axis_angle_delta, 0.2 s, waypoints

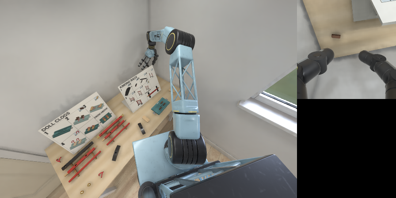R 923 -98 220, -2 4 -100, -32 95 4, 41, tips 0 -33 176, 30 122 159, 0 31 178, -30 124 157. Base. Camera 10 184 906, 56 -16 -81, -27 -96 0

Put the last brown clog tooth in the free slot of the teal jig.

position: 1.4 -0.6 -4.9; rotation: -0.85 -0.47 -0.23 2.2; gripper: 4.1; thumb: 0.0 0.0 0.0; index: 0.0 0.3 -0.3; middle: 0.0 0.1 -0.1; ring: 0.0 0.0 0.0
base: 0.0 0.0 0.0
